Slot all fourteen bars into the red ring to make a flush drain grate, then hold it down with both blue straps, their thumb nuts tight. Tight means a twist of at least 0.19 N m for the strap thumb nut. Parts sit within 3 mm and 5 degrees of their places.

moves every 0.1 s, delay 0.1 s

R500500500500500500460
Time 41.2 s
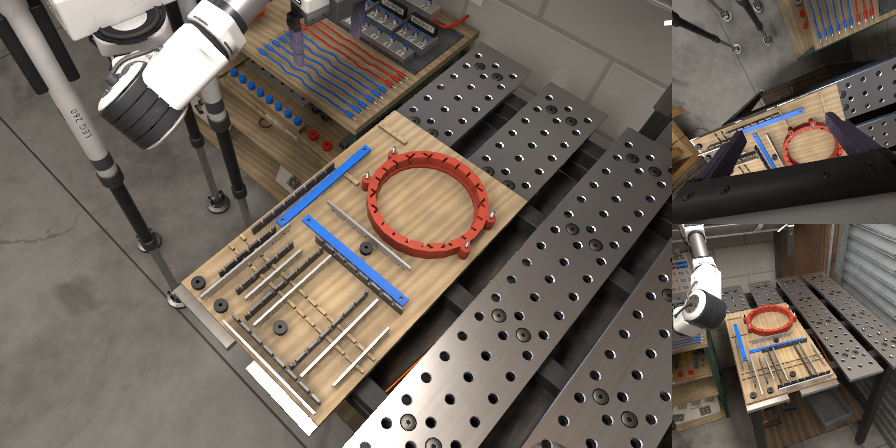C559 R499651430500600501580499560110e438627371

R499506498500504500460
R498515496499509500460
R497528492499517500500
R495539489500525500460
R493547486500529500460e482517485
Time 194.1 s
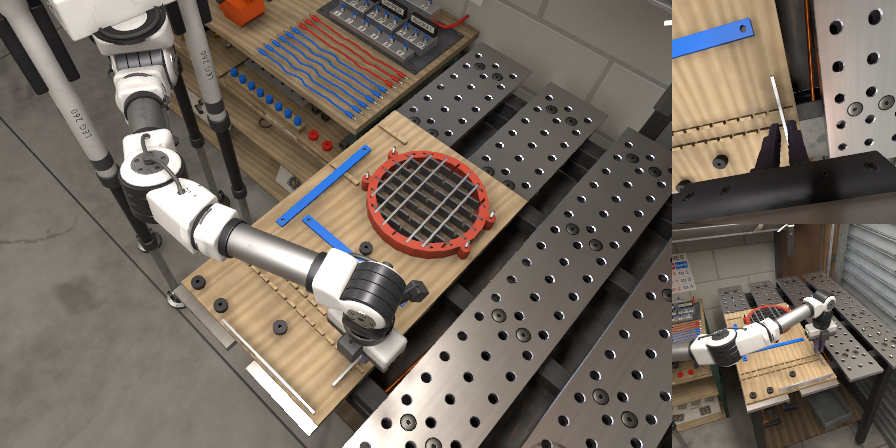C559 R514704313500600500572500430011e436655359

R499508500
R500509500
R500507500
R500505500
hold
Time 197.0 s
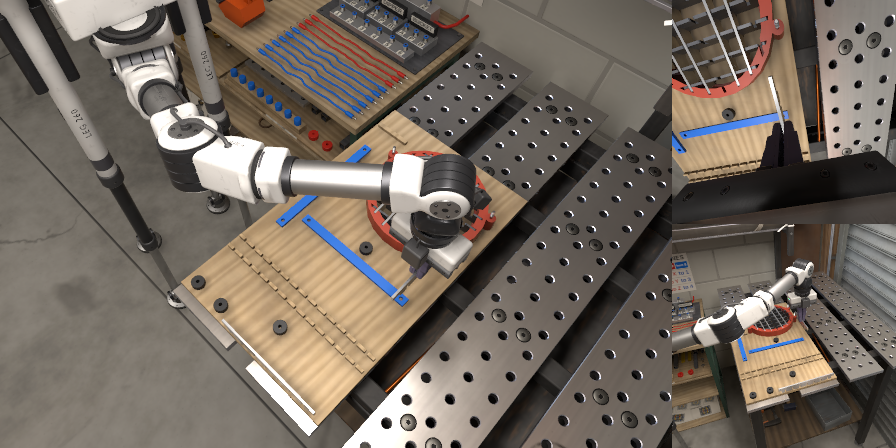C559 R540689347500600500573500432003e455647370

R534500543
R534501542
R534504541500499499500
R530512537500498499500
R525520531
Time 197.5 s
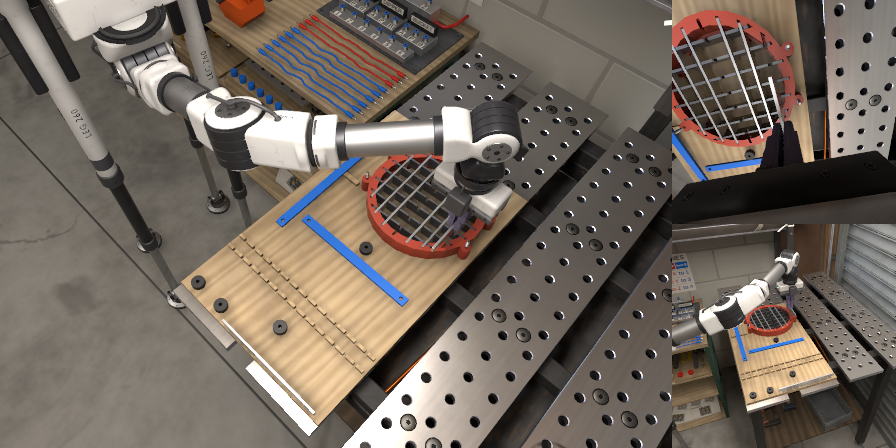C559 R558690370500600500575500434003e470648381

R515522518
R506519507
R500511501
hold
R500500500
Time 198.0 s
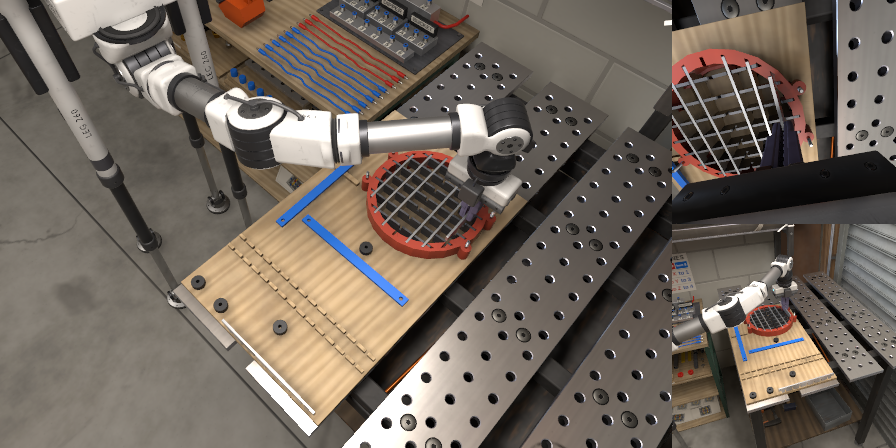C559 R563699376500600500575500434003e473652382

hold
hold
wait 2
R499501500
R499503500
R499507500
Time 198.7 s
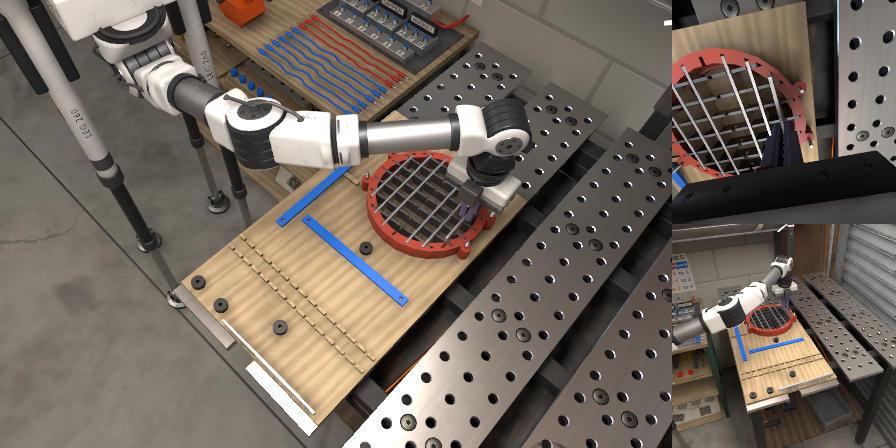C559 R563699377500600500575500434003e472652382

R500510500
R500510500
R500509500
R500505499
R501502498
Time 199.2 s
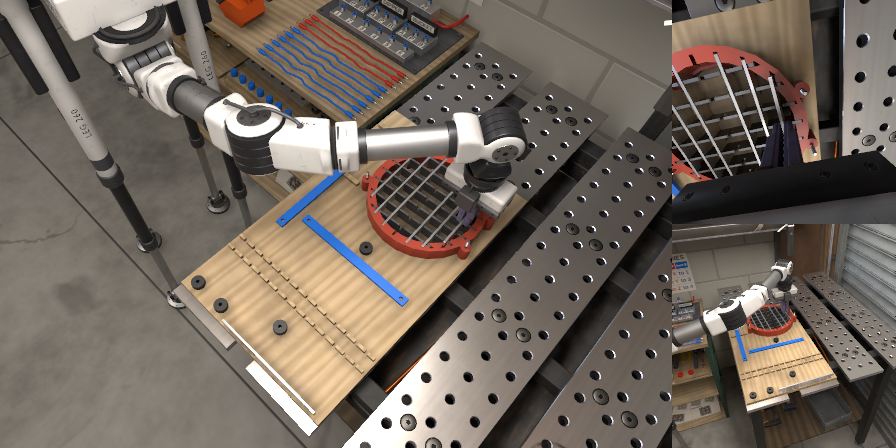C559 R563703377501600500575500434003e472654381

R502503498
hold
R500501500
R499501501
hold
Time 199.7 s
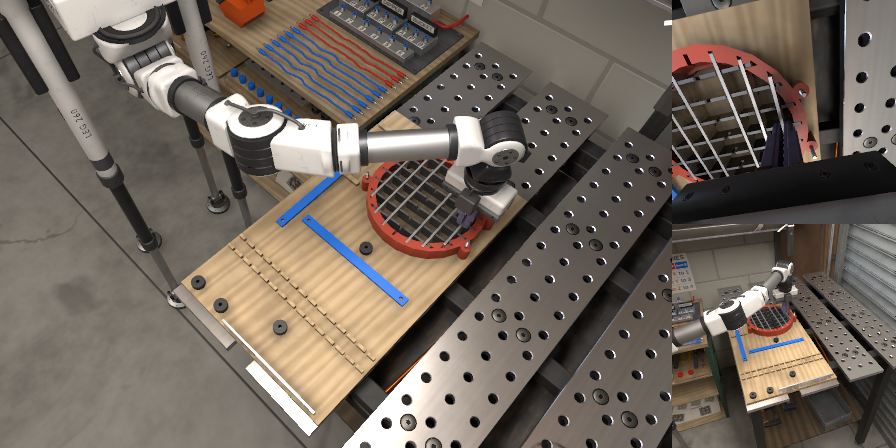C559 R563704376500600500575500434003e472655381

R500500500
hold
hold
R500500500500500500510
R500500500500500500508
hold
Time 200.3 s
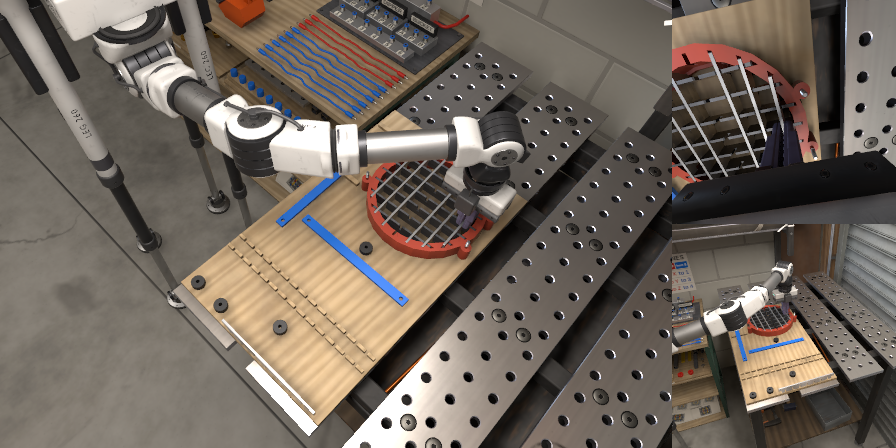C559 R563705376500600500575500434004e472655381

hold
hold
hold
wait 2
R499489499
R495479496500501500500
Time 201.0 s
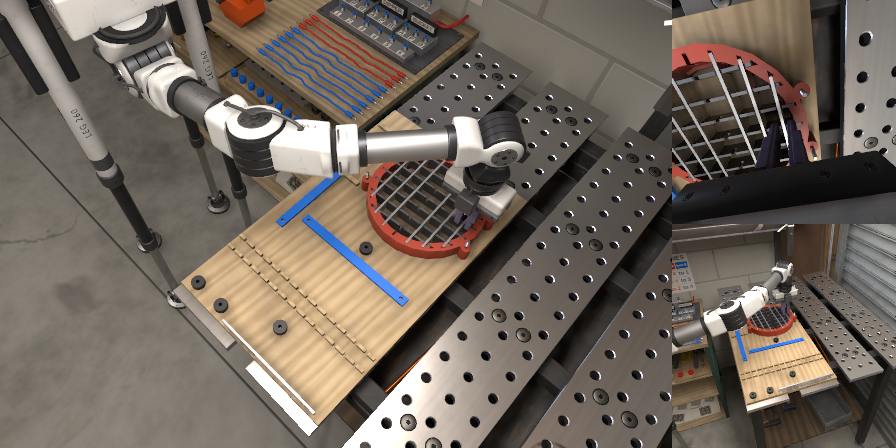C559 R563704376500600500575500434011e472654381

R484474487500508500500
R471476477500516500500
R462484470500521500500
R459493468500522500500
R458498467500523501500
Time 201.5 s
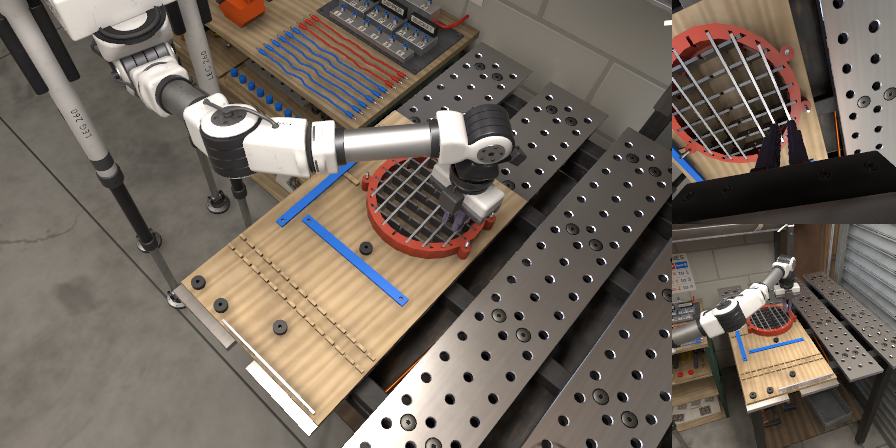C559 R550694366501600500558499418011e458648372

R458500467501523501500e460492481
R458500467501523500500
R458500467500523500500
R458500466500522500500
R458500466500522500500
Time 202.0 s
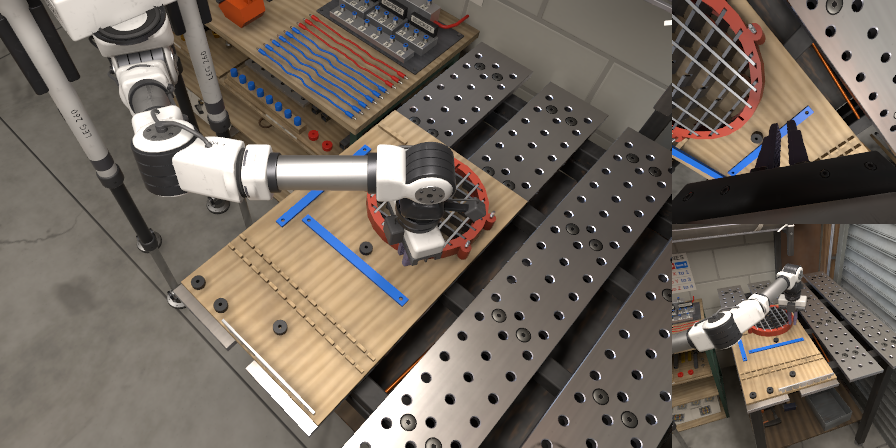C559 R529693348501600500520500402011e437645363

R458500467500523500500
R458500467500523501500
R458500467500522501500
R458500467500522500500
R457500467500523500500
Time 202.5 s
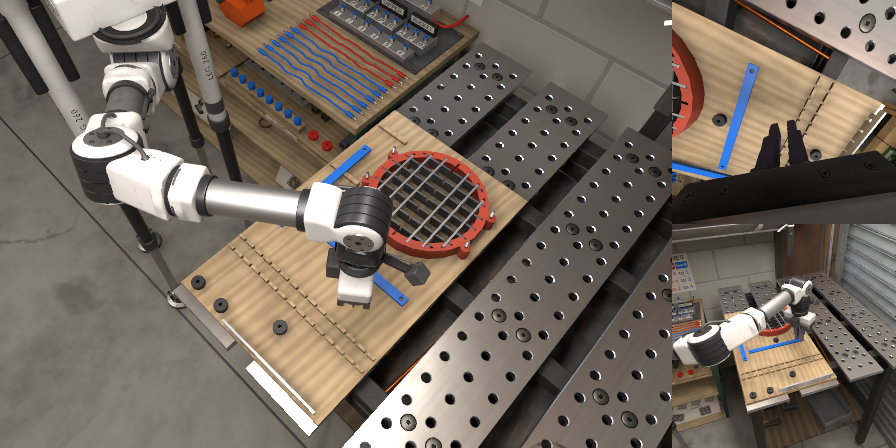C559 R507693330500600500479500402011e419643359

R457500467500523500500
R458502467500523500500
R459505467500522501500
R463512470500520501500
R469519476500518500500
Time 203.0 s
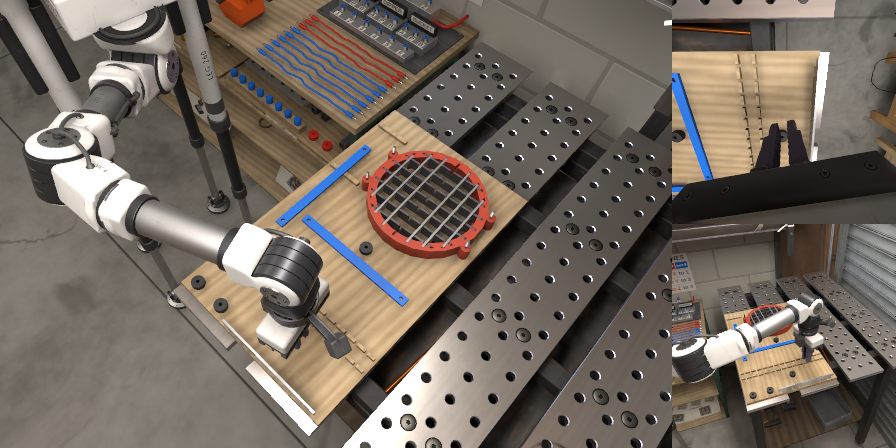C559 R485695312500600500441500419011e406644359

R481522486500511500500
R493519494500504500500
R500511499
hold
R500500500
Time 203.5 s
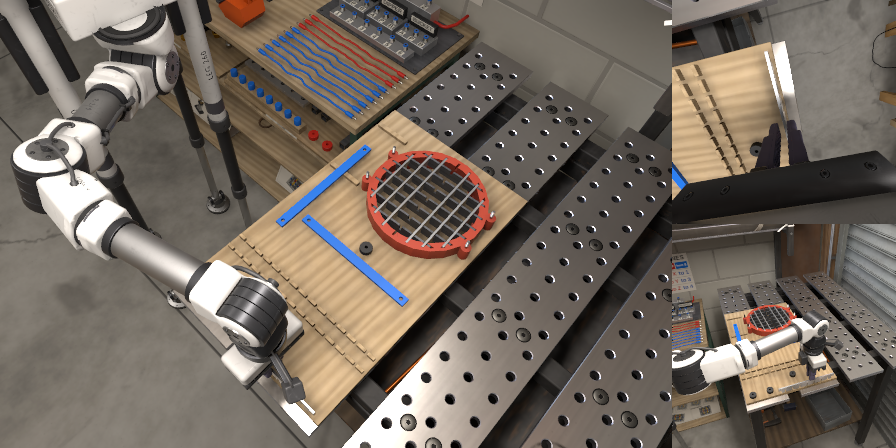C559 R479703307500600500431500428011e403647358

hold
hold
R500504501
R499508501
R499512501
R499512500
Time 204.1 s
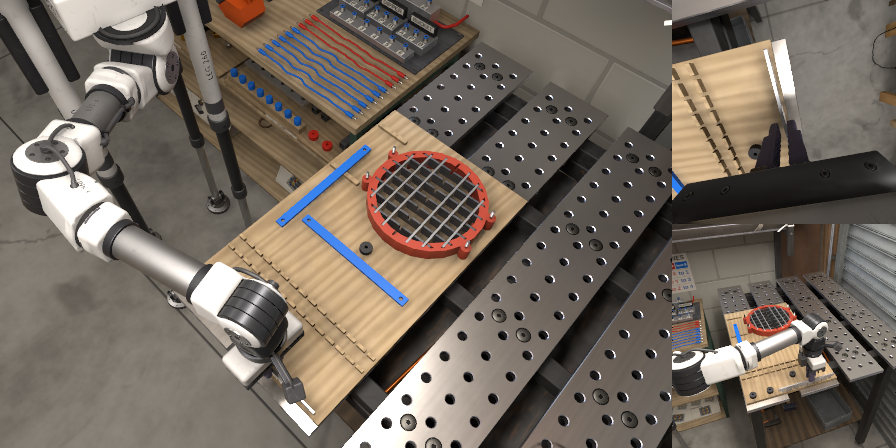C559 R478706307500600500431500428011e402648358

R500510500
R500507500
hold
hold
R500500500
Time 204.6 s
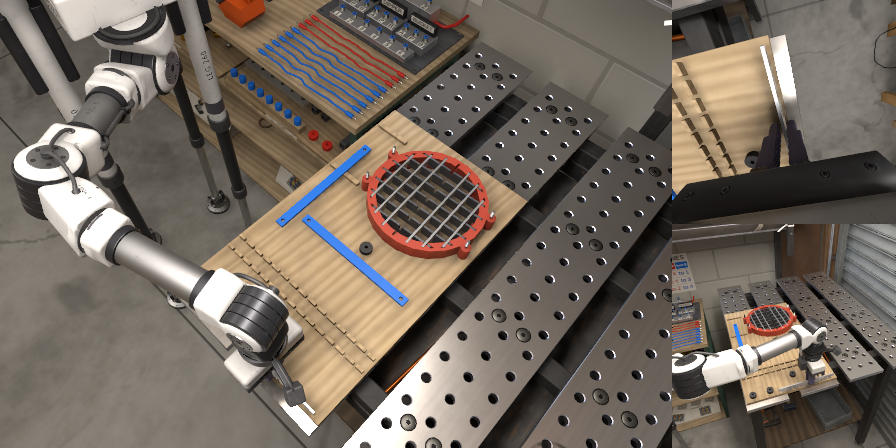C559 R478709307500600500431500428011e402650357

hold
R500500500500500500489
hold
hold
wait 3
R500490500
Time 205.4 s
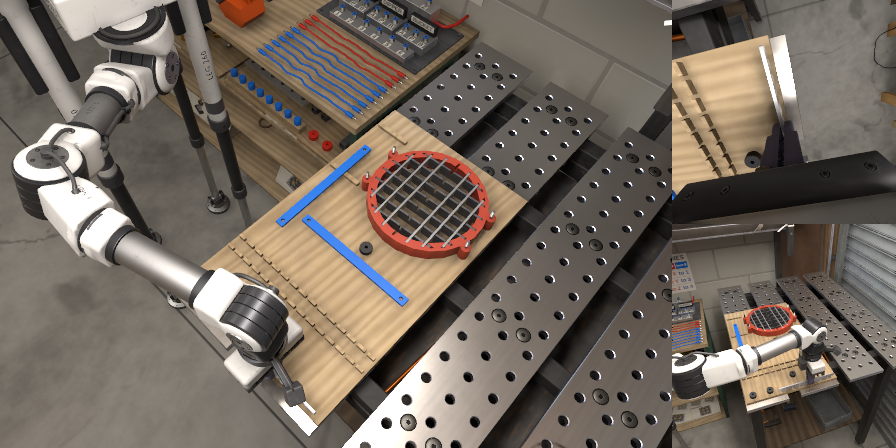C559 R478709307500600500431500428003e402650357

R501477500
R504462504500498500500
R509456510500495500500
R518464522500489500500
R528477533500482500500
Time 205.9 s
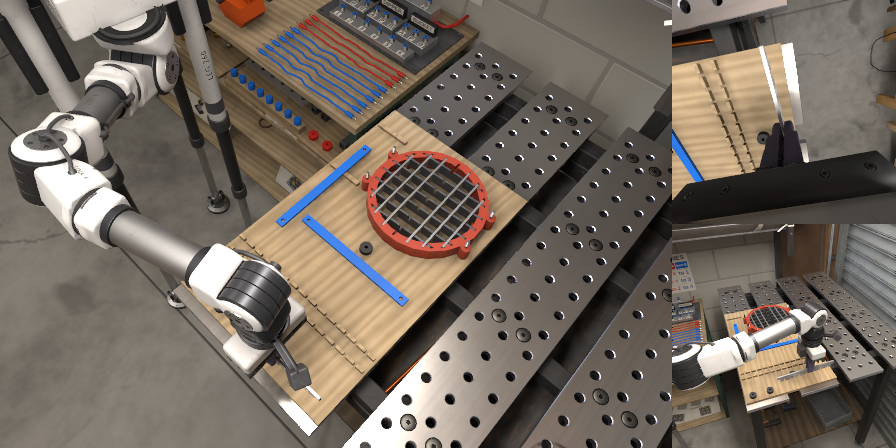C559 R482693312501600500437500422003e404642359

R533490538500479500500
R535496539500478500500
R535499540500478500500
R535499541500478500500
R535500541501478500500
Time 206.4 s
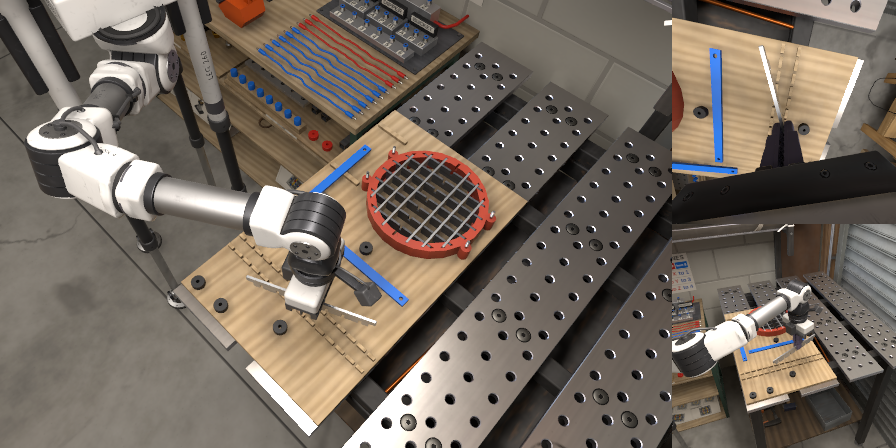C559 R500690333500600500472500404003e413640360

R535500541501478500500
R535500540500478500500
R535499540500478500500
R535499540500478500500
R534499540500478500500
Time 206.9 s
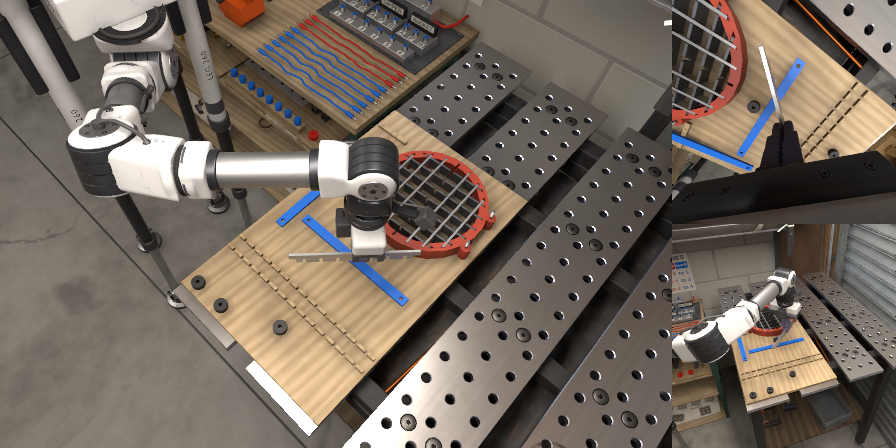C559 R518690355500600500512500401003e427641361

R534500540500478500500
R535499541500478500500
R535499541500478500500
R535500540500478500500
R535501540501478500500
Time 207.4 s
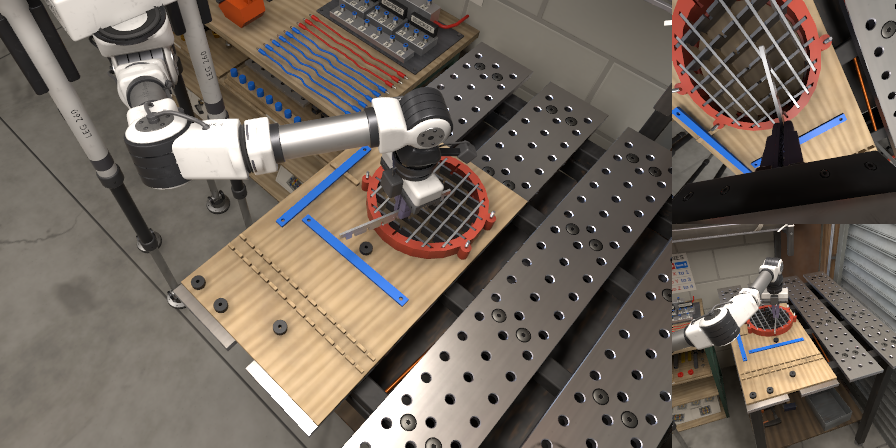C559 R536690376500600500551500414003e446642367

R534504540501479499500
R530512535500480499500
R525519529500483500500
R515521517500490500500
R506519506
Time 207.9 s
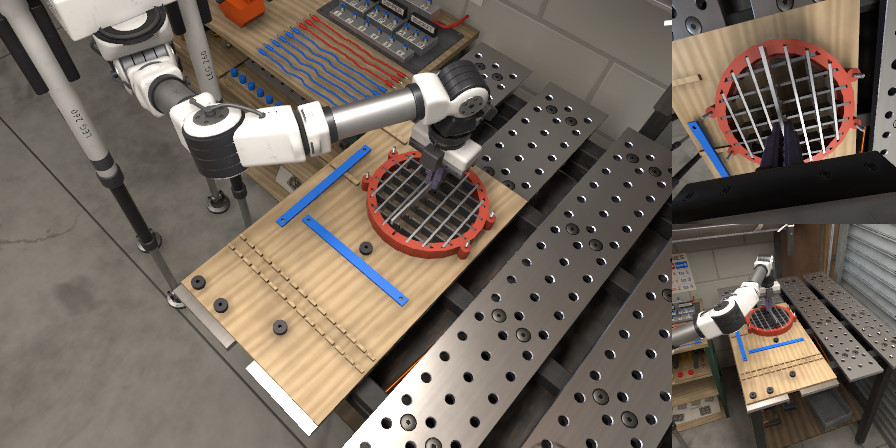C559 R549697393500600500575500434003e461647374

R500511501
R499504500500500500500
hold
hold
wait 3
R499499499
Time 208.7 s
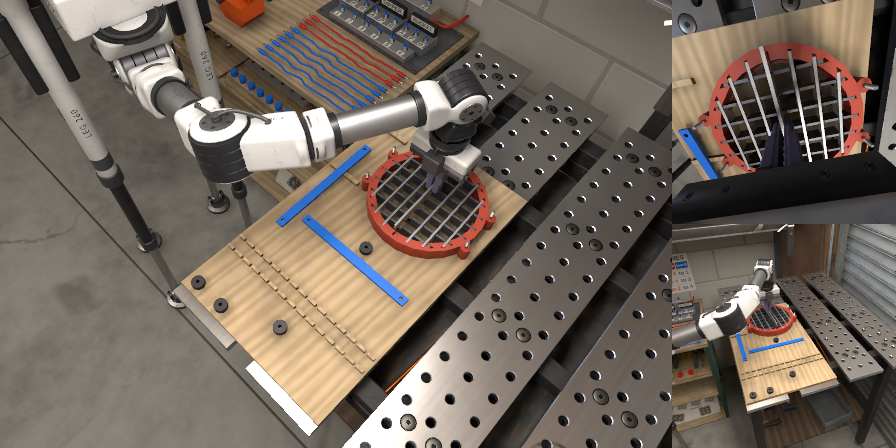C559 R549700393500600500575500434003e461649373

R499500498
R500501498
R501503499
R501506500
R500510500
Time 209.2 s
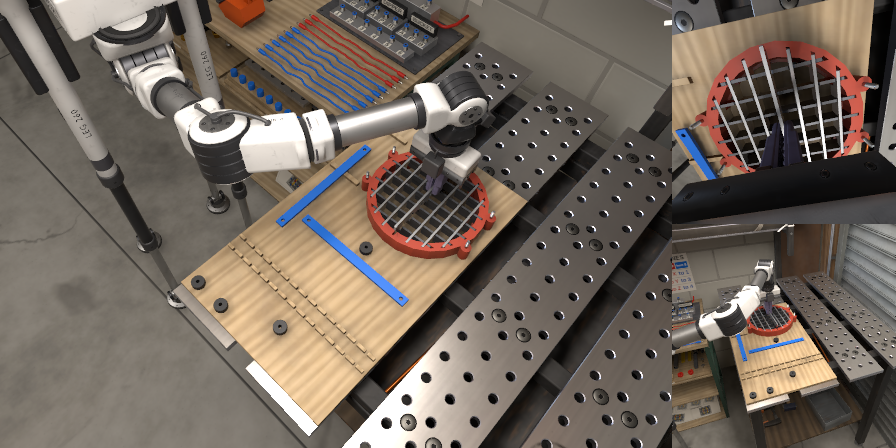C559 R550701392500600500575500434003e461650373

R499510500
R500509500
R500505501
R499502501
R498502502
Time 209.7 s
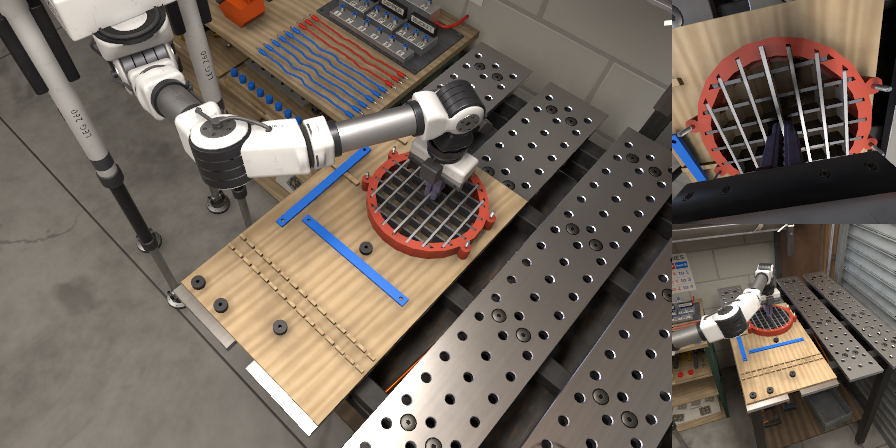C559 R549705392500600500575500434003e460651372

hold
R500502500
R501501499
R501502499
R500504500
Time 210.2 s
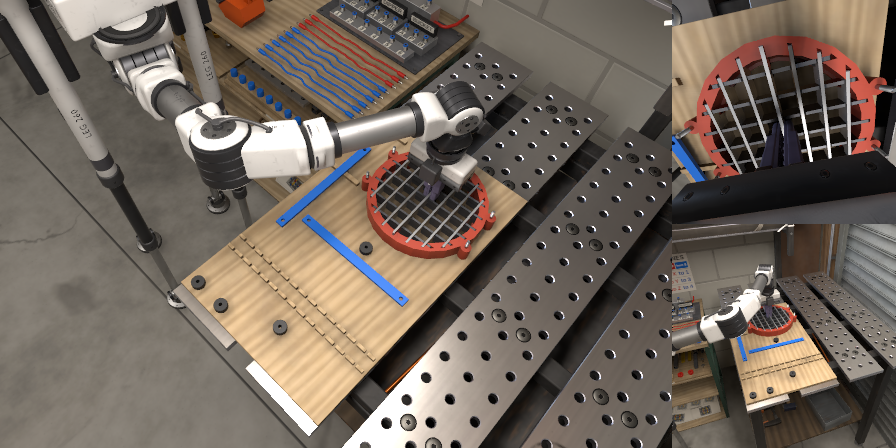C559 R549706392500600500575500434003e461652372

R500505500
R500504500
R500502500
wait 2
R500501500500500500510
R500501500500500500508
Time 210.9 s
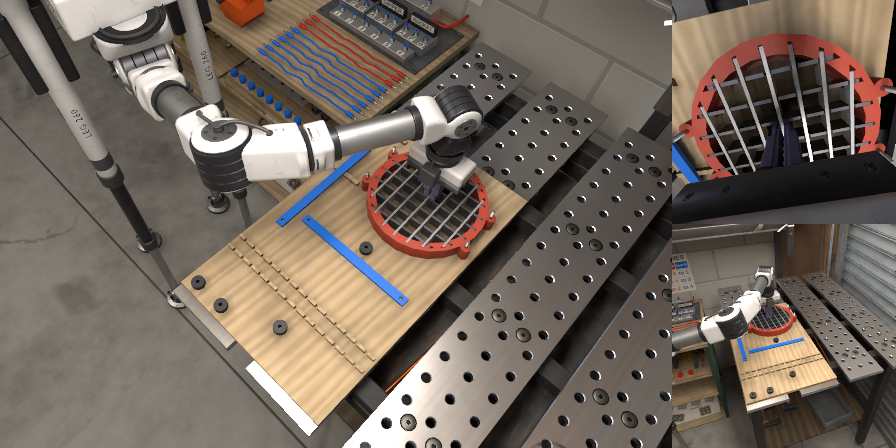C559 R549708392500600500575500434003e461653372

hold
hold
R500500500
hold
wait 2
R500490500500500500517
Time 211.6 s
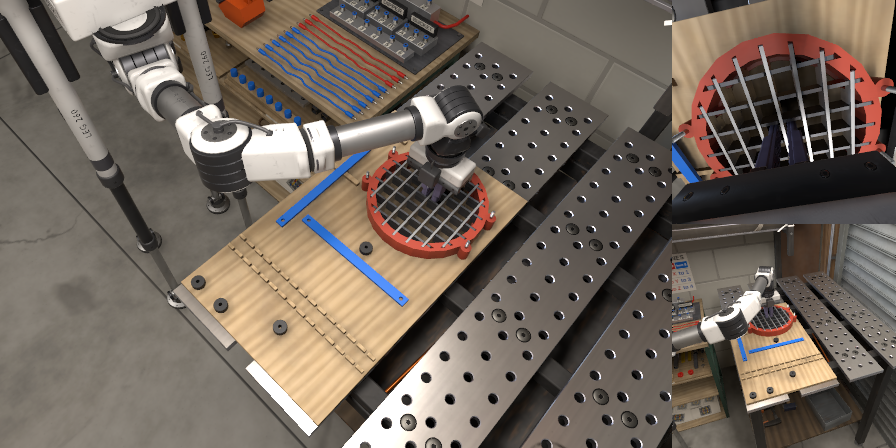C559 R549708392500600500575500434011e460653372

R499479498500501500500
R493469491500510500500
R486467481500521500500
R478475471500532500500
R474487465500541500500
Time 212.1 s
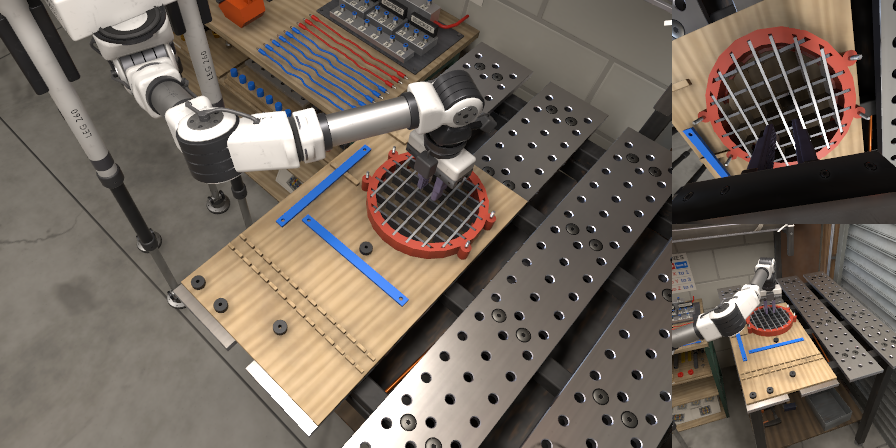C559 R544695385500600500555500416028e454645370

R472495461500545500500
R471498461500545500500
R470500461500545500500
R471502461500546500500
R472505461500546500500e473501490
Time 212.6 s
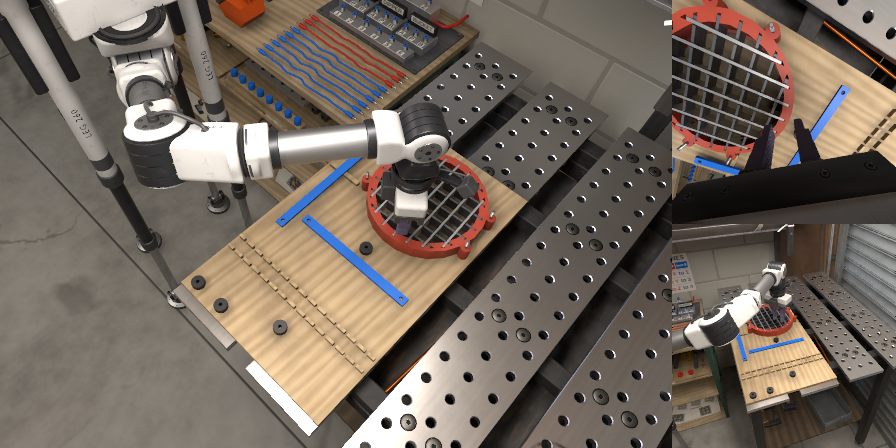C559 R529694365501600500475500403028e438641364

R473511463500543500500e475508489
R479523472500533501500e481511491
R487532483500521501500e489513493
R495530493499510500500e495514494
R499521498e498510496
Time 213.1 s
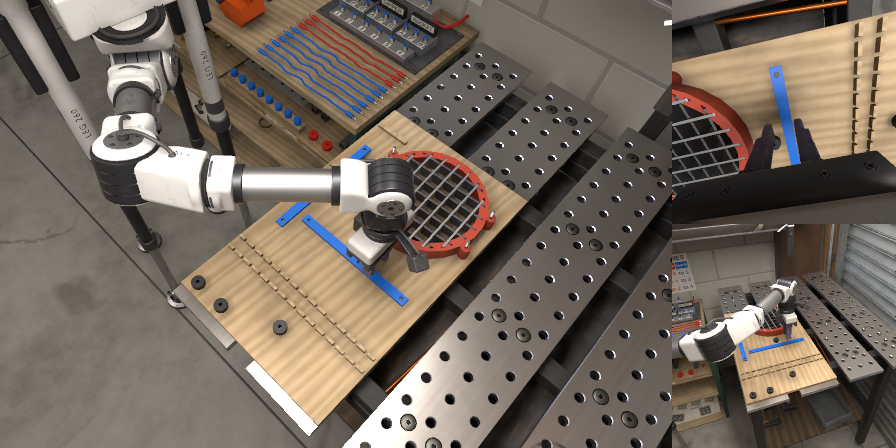C559 R520705352500600500431500428028e429647360

R500511500500500500500e500504499
hold
hold
hold
hold
R500503500
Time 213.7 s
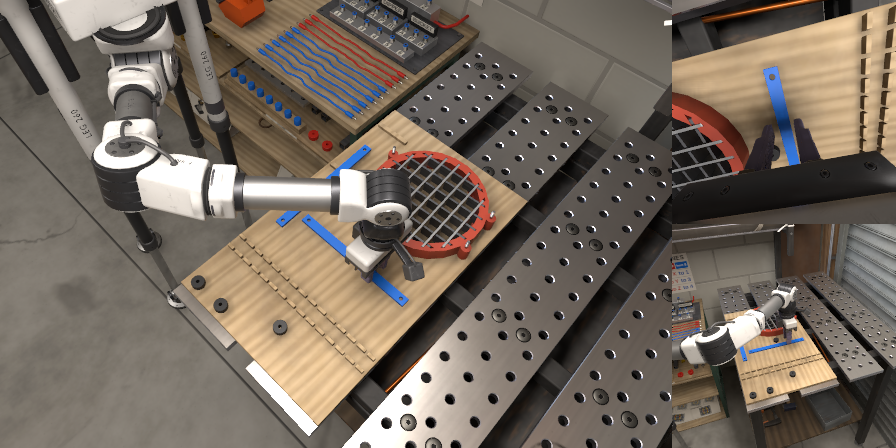C559 R520708352500600500431500428028e430648360

R500506501
R500508501
R500508500
R500507500
R500505500
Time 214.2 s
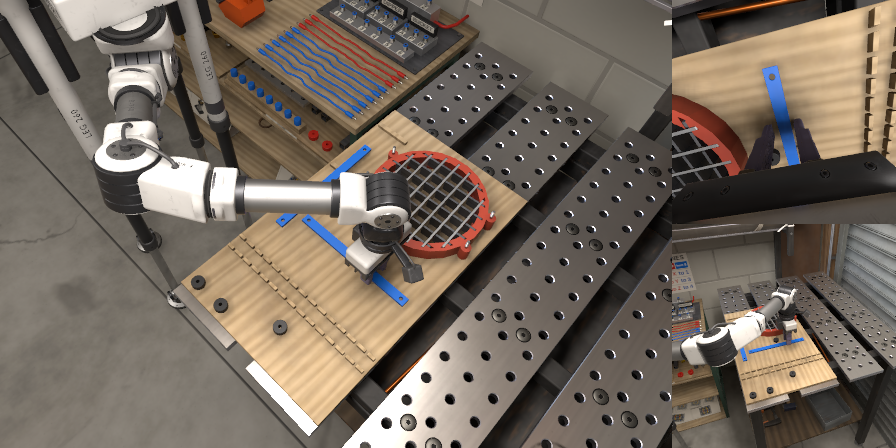C559 R520711352500600500431500428028e430649359

hold
R500501500
hold
hold
R500500500500500500472
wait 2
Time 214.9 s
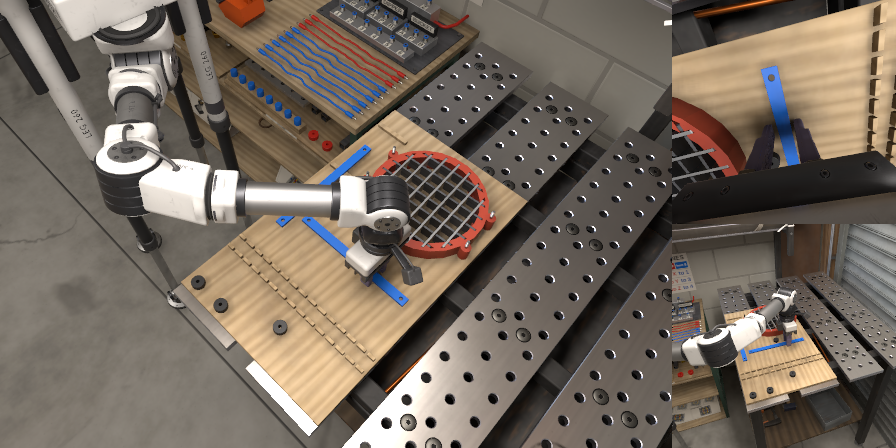C559 R520712352500600500431500428027e430649359

hold
hold
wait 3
R500489500
R501476501
R504461503
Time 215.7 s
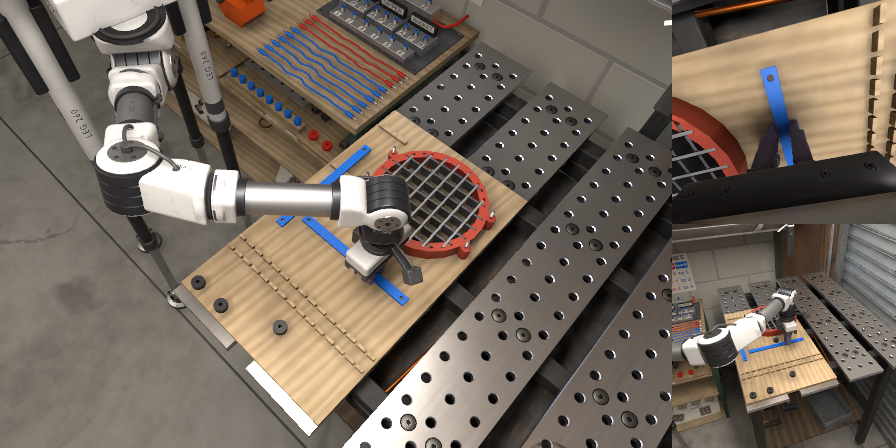C559 R521709352500600500431500428017e430647360

R510454507
R523461517500499500500
R536474526500498500500
R543488532
R544497533500498500500
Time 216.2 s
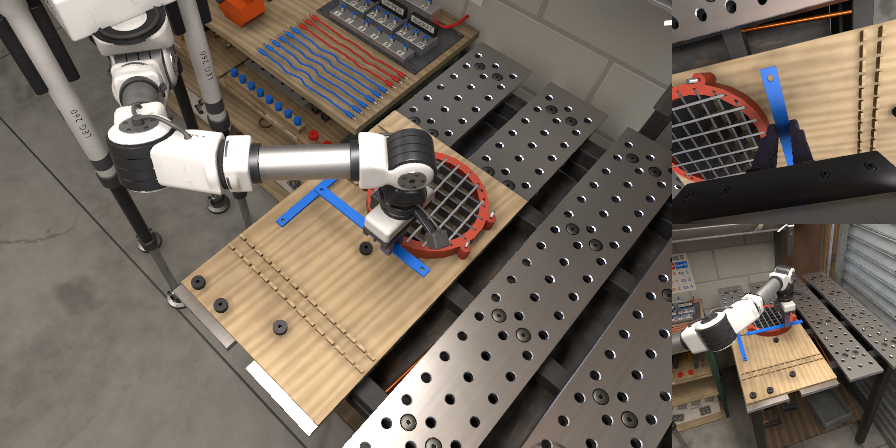C559 R532692360500600500432500427017e443641366

R542504531500498500500
R538509527500498500500
R525514519
R512515510500499500500
R503510502
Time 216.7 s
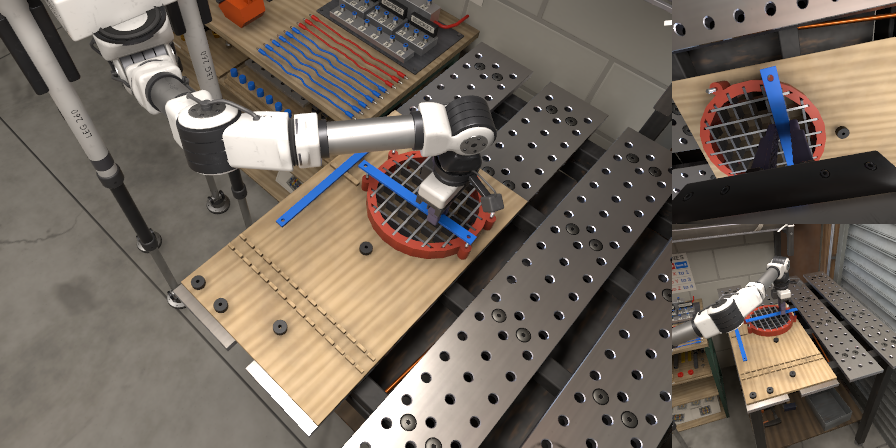C559 R549696374500600500434500425017e459645373

R500503500
hold
hold
hold
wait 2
R500500500
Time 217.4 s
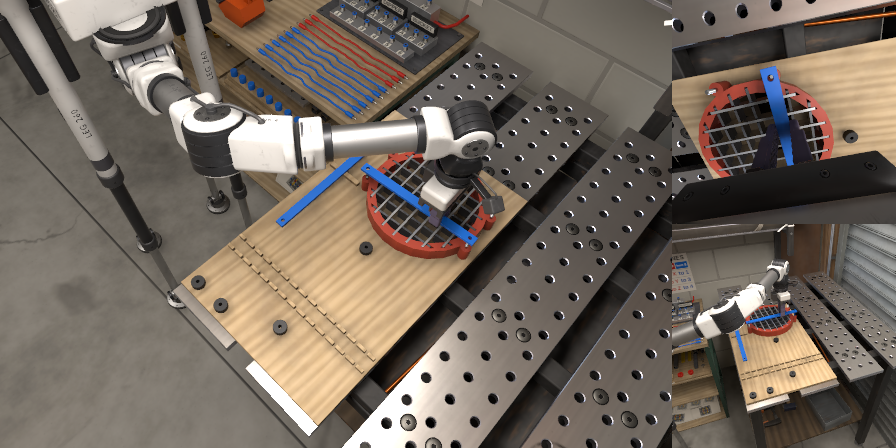C559 R550698374500600500434500425017e459645373

R500502500
R500506500
R500508500
R499510500
R499510500
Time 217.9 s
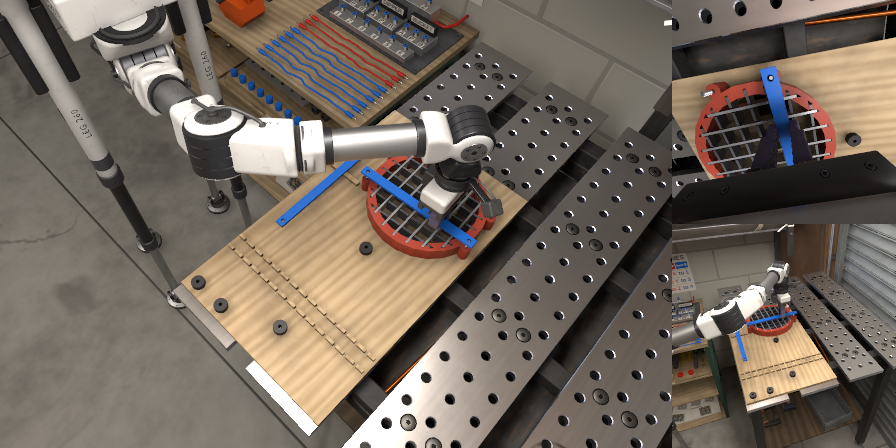C559 R550701374500600500434500425017e459647373

R500510500
R500508500
R500505501
hold
hold
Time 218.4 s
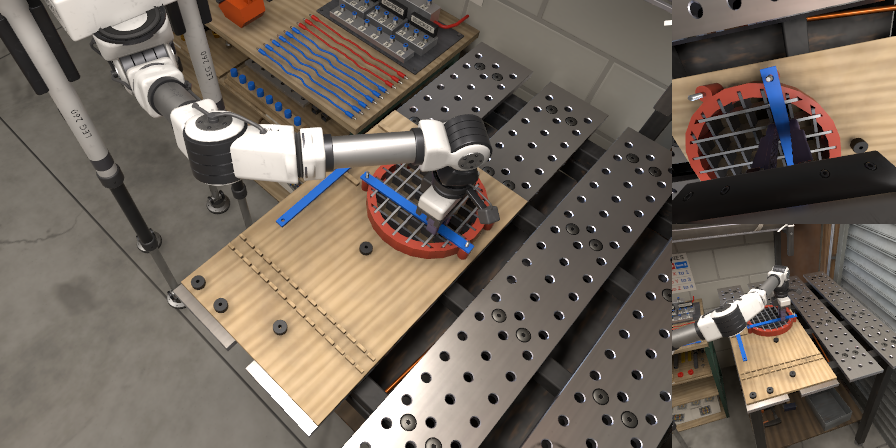C559 R550704374500600500434500425017e459648372

hold
hold
hold
hold
R500501500500500500511
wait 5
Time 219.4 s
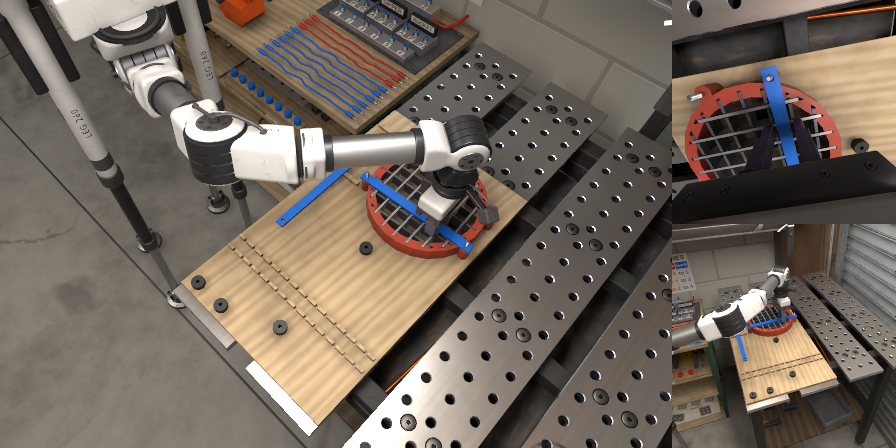C559 R550705374500600500434500425028e459649372

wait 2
R499490501
R496480503500498500500
R486473511500487500500
R475475521500474500500
R467483528500466500500
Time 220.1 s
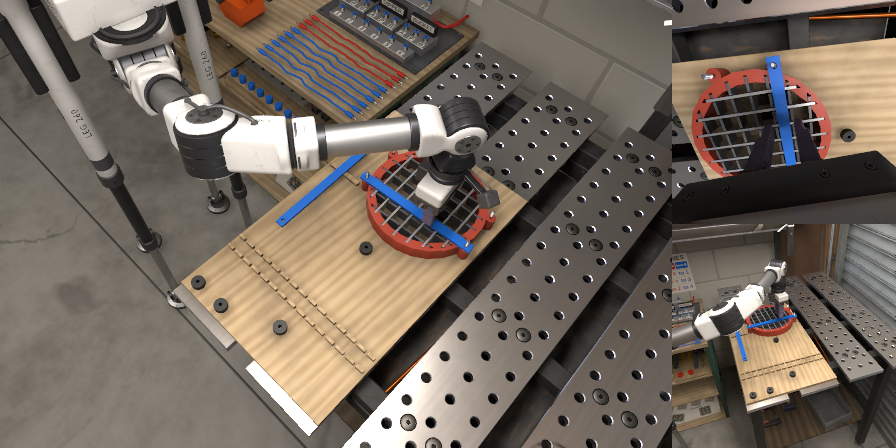C559 R544695379500600500449500414028e453643371

R463492531500463500500
R462498532501461501500
R462499533501461501500
R461500533501461501500
R461501533500461500500
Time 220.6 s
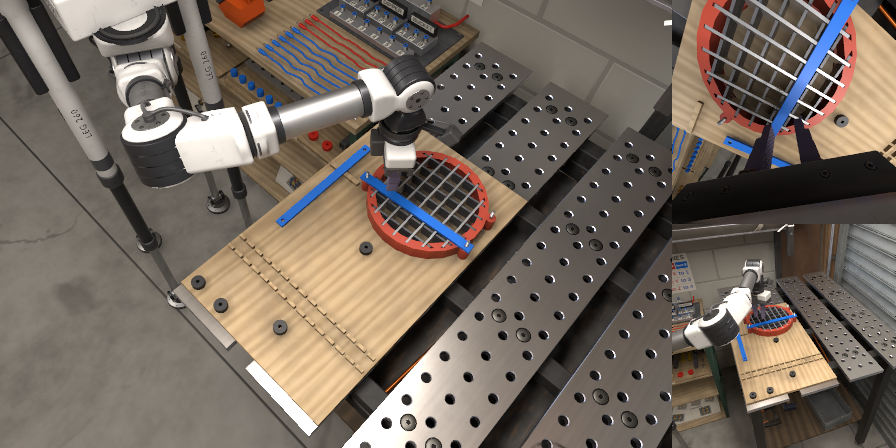C559 R524693395500600500516500401028e438641364

R462504532500461501500
R463508531501462501500
R470518526501468501500
R478527519501476501500
R489528511501487501500
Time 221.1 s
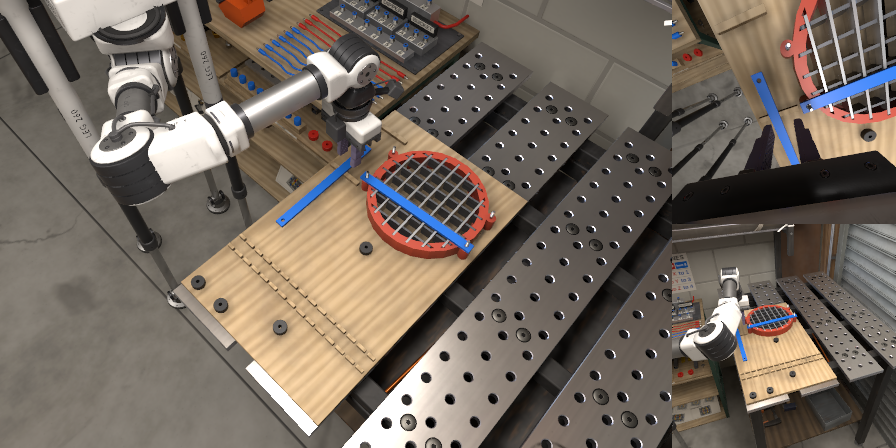C559 R507700409500600500569500427028e430647360

R496521504
R499511501500499500500
R500504500
hold
hold
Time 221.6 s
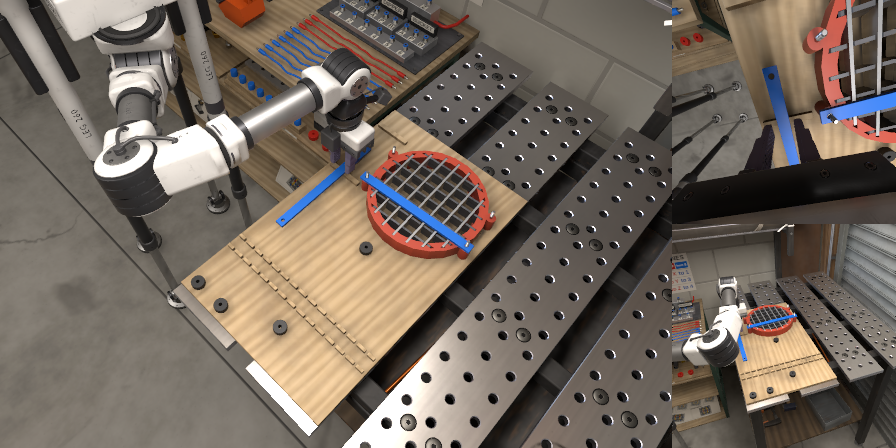C559 R506706410500600500572500431028e430650359

hold
R500503501502500498500
R501506501503500497500
R500508500503500497500
R500509500
R500508500
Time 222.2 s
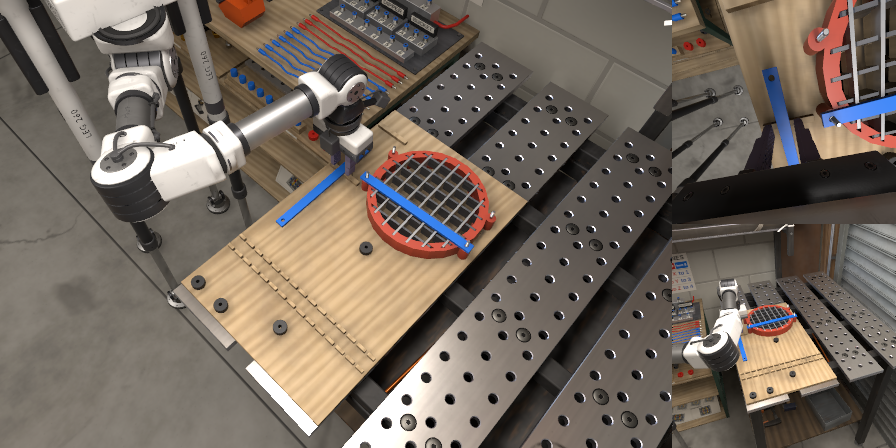C559 R506708410504600504572500431028e428653358

R500505500
R500502500
R500501500
hold
hold
